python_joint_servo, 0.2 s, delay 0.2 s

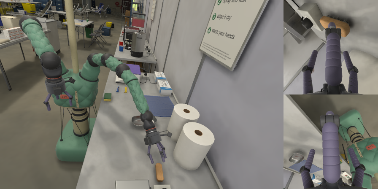R joints -31 51 -2 72 -18 70 39, 570 104 261, 0 0 -100, 0 -100 0, 102. L joints 37 60 9 42 21 5 -142, 761 660 77, 73 33 -60, -61 -8 -79, 79. Torso joints 168. Camera 1212 427 759, -84 14 -52, 8 99 14
right.servo_j([-0.542, 0.891, -0.031, 1.263, -0.318, 1.220, 0.682])
right.gripper.move(0.102)
left.servo_j([0.643, 1.050, 0.161, 0.738, 0.362, 0.088, -2.478])
left.gripper.move(0.079)
torso.move(0.168)

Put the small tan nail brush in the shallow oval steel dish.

left.servo_j([0.631, 1.380, -0.068, 0.514, 0.101, 0.208, -2.211])
